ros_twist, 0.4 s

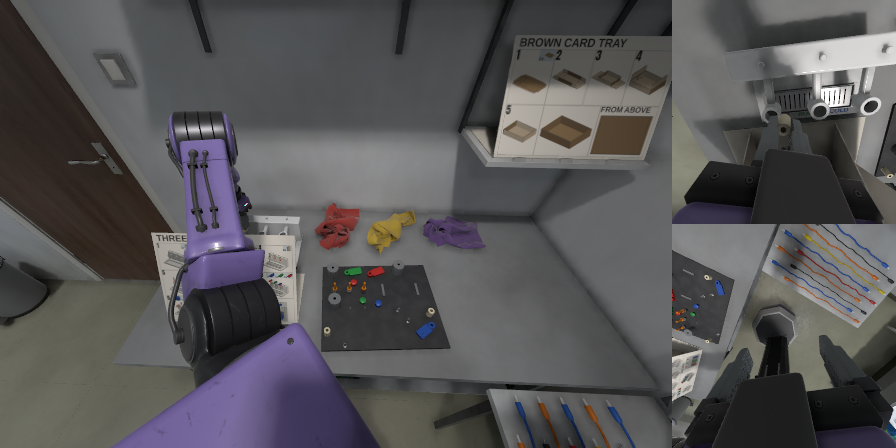R 391 -161 493, 0 0 -100, 0 -100 0, 94. L 194 753 167, 0 0 -100, 56 -83 0, 18. Base. Head 53 45. Camera 98 66 783, 42 56 -71, 80 -60 0

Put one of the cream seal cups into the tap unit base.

right_twist: {linear: {x: 0.000, y: 0.000, z: 0.000}, angular: {x: 0.00, y: 0.00, z: 0.00}}
right_gripper: {position: 0.094}
left_twist: {linear: {x: -0.024, y: 0.019, z: -0.015}, angular: {x: 0.00, y: -0.02, z: 0.05}}
left_gripper: {position: 0.011}
cmd_vel: {linear: {x: 0.000, y: 0.000}, angular: {z: 0.000}}
head: {pan: 0.00, tilt: 0.00}
